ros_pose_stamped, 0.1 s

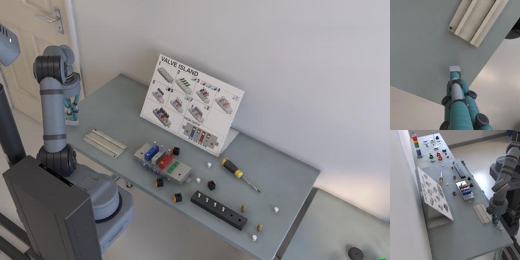R 354 431 942, 0 0 -100, -29 -96 -1, 7. Base. Camera -434 -607 2087, 63 35 -69, 55 -83 7
pose: {position: {x: 0.3536, y: 0.4307, z: 0.9423}, orientation: {x: -0.989, y: 0.148, z: 0.000, w: 0.003}}
gripper: {position: 0.0073}
base: {forward: 0.0000, left: 0.0000, turn_left: 0.000}

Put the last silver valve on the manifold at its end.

pose: {position: {x: 0.3600, y: 0.3896, z: 0.9662}, orientation: {x: -0.995, y: 0.102, z: 0.000, w: 0.001}}
gripper: {position: 0.0000}
base: {forward: 0.0000, left: -0.0001, turn_left: 0.000}
